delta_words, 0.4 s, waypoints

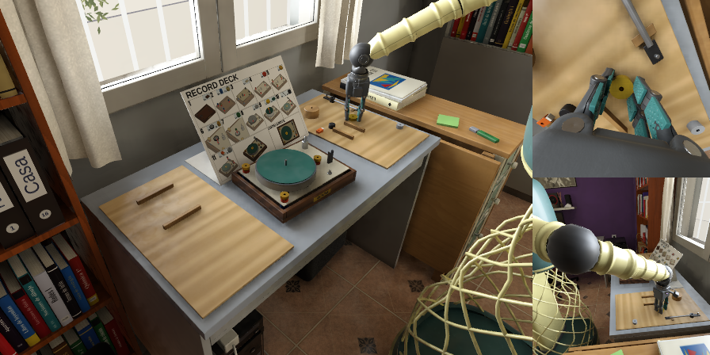R 331 703 1314, 0 100 0, 99 0 -15, 33. Base. Camera 734, -1 61 79, 100 1 0

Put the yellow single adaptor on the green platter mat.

R left 1 up 6 close 33 B500500500
